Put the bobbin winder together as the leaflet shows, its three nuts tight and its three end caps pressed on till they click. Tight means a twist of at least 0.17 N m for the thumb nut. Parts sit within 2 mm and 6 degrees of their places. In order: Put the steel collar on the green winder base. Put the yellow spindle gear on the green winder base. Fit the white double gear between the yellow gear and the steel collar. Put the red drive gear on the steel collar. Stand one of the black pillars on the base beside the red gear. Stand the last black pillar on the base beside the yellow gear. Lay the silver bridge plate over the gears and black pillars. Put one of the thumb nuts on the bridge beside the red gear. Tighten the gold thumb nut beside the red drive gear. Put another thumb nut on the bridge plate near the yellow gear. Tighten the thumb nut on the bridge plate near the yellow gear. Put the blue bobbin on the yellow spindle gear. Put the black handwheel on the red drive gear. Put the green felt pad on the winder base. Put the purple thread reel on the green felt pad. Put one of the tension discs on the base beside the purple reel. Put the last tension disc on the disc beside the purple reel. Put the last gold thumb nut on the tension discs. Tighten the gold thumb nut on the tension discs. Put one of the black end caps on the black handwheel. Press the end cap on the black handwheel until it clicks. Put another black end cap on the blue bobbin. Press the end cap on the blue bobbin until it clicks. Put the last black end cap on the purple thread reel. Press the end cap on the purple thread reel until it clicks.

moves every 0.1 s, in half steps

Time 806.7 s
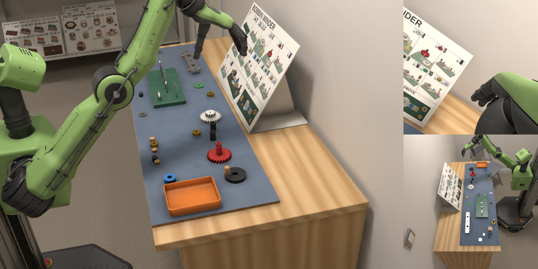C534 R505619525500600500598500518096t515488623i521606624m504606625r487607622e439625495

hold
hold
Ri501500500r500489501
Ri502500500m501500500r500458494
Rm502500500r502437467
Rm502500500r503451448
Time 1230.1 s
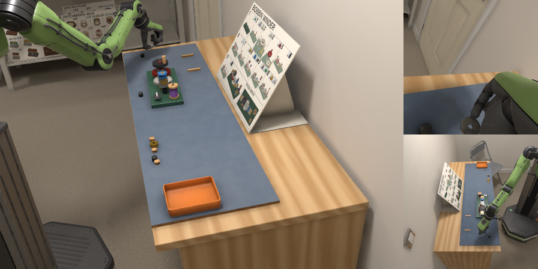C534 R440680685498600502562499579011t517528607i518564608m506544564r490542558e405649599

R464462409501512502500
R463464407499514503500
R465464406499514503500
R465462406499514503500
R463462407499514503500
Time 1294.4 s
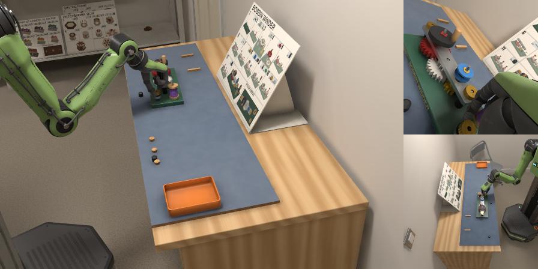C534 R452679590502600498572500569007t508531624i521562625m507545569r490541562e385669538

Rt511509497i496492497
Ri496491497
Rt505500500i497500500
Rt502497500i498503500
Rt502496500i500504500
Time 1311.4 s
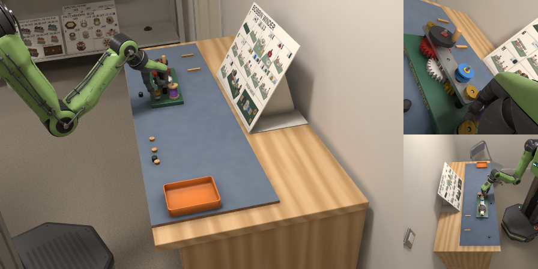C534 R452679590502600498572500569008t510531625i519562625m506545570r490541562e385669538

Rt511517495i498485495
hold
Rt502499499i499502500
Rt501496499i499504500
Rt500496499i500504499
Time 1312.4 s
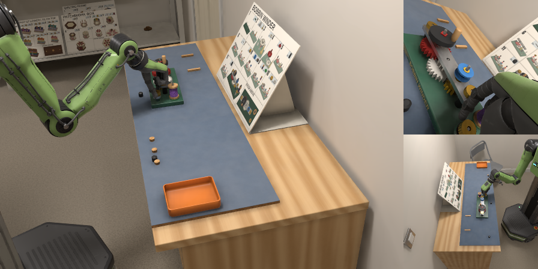C534 R452679590502600498572500569005t500533624i530560625m506545570r490541562e385669537

Rt507513499i495488497
Rt512514498i493486495
Rt514509499i494489496
hold
Rt513509498i494489496
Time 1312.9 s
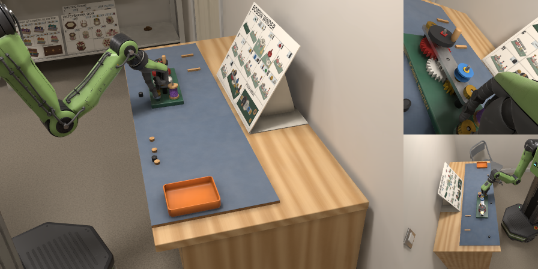C534 R452679590502600498572500569002t504535625i527558625m506545570r490541562e385669537

Rt513511497i494489495
Rt513512496i493488495
Rt513513495i494487494
Rt513515495i495486494
hold
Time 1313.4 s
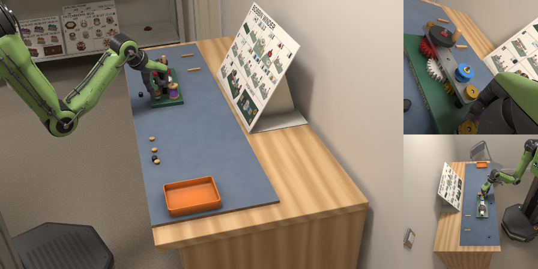C534 R452679590502600498572500569009t512530625i517562625m506545570r490541562e385669538

Rt510517495i500485495
Rt503500499i499501500
Rt502497499i499504500
Rt501496499i499504499
Rt497497500i503502500
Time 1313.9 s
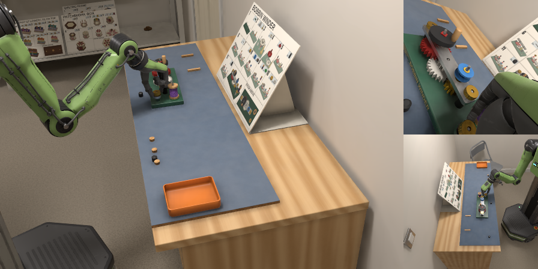C534 R452679590502600498572500569014t516527624i515567625m506545570r490541562e385669538

Rt490500500i509500500
Rt485505500i513496500
Rt487508500i512493500
Rt494509500i505492499
Rt504511500i497489498
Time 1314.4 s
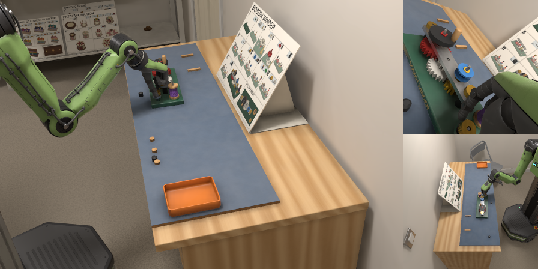C534 R452679590502600498572500569003t500534624i530559625m506545570r490541562e385669537

Rt511514498i493486496
Rt514509499
Ri494489496
Rt513509498
Rt513510497i494489495
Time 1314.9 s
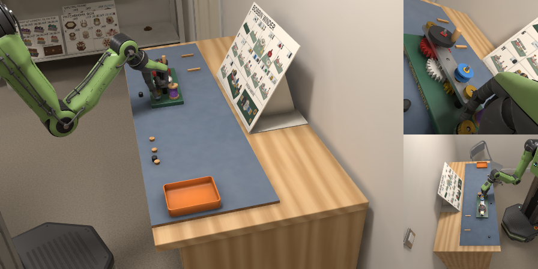C534 R452679590502600498572500569003t504534625i526558625m506545570r490541562e385669538

Rt513512496i494489494
Rt514513496i494488495
Rt513514495i494487494
Rt512515495i495486495
Ri498485495
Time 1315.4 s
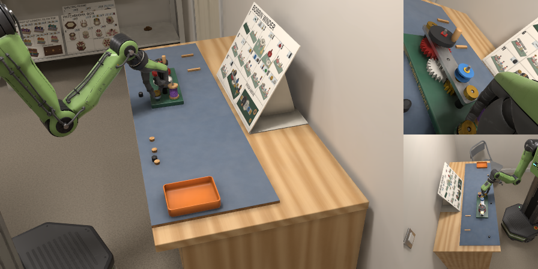C534 R452679590502600498572500569009t513530625i516563625m506545570r490541562e385669538

Rt504501500i499500500
Rt502498500i500502500
Rt501496499i499504499
Rt499497499i501503499
Rt493499500i506501500
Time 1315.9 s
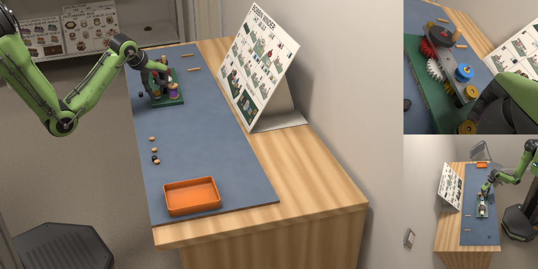C534 R452679590502600498572500569015t515526624i516567625m506545570r490541562e385669538

Rt487503500i512497500
Rt485507500i513493500
Rt491508500i508492500
Rt500510500i500491499
Rt509513499i494487497
